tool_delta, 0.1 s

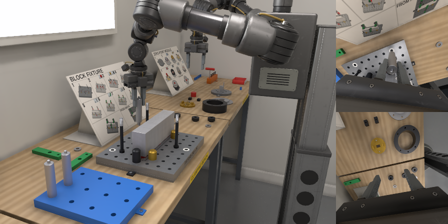R 148 271 1565, 0 100 0, 92 0 -39, 66. L -109 360 1189, 0 100 0, 85 0 53, 24. Base. Camera 514, 1 32 95, 100 -3 0

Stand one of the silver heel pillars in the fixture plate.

R499501499500500500500 L499498513500501500488
